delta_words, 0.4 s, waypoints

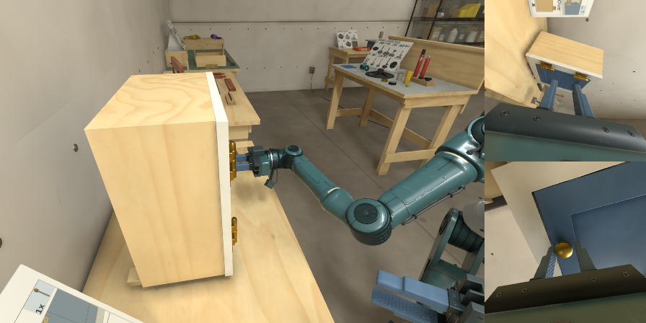R -45 407 634, -98 1 -17, 17 -3 -98, 37. L 194 326 190, -86 10 51, -11 -99 1, 30. Base. Camera 570, 0 53 85, 100 0 0

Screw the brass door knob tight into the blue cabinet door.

R right 1 down 1 tipaway 51 tipleft 9 L right 0 tipaway 0 B500500500
